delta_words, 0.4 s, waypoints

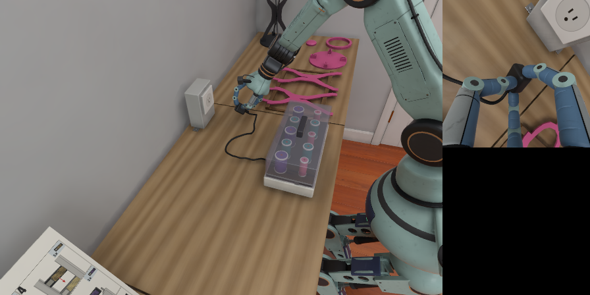R 25 627 874, -53 85 4, 4 -3 100, 23, tips 0 -7 139, 24 5 145, -25 9 146. Base. Camera 716, -6 69 72, 100 9 0

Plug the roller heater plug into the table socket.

R left 26 up 9 away 6 tipnear 8 ccw 15 tipleft 20 close 15t500507496i465492481m536489480 B500500500
